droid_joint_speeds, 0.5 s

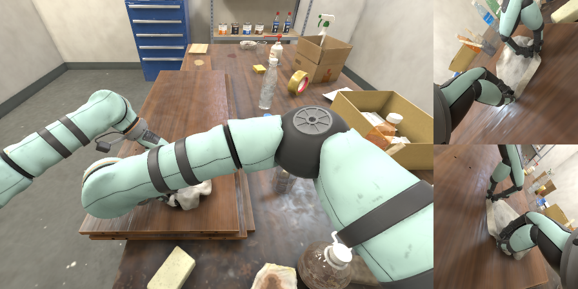R joints 116 8 -91 83 111 -117 170, 477 116 60, 0 0 -100, 86 -50 0, 1, tips 13 32 104, 18 47 105, 4 43 105. L joints 76 51 -48 77 133 -92 -32, 580 147 61, 0 1 -100, 10 99 1, 0, tips 13 -31 106, 18 -42 105, 4 -40 106. Torso joints 148. Camera 217 0 483, 73 -2 -69, -2 -100 1

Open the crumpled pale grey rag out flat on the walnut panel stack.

[0.00, 0.00, 0.00, 0.00, -0.01, 0.00, 0.00, 1.00, 0.002, 0.021, -0.006, -0.001, -0.013, -0.004, 0.000, -0.008, -0.002, 0.00, 0.00, 0.00, -0.01, 0.00, 0.00, 0.00, 1.00, 0.005, -0.039, -0.019, -0.005, 0.027, -0.014, 0.000, 0.011, -0.007, 0.000]
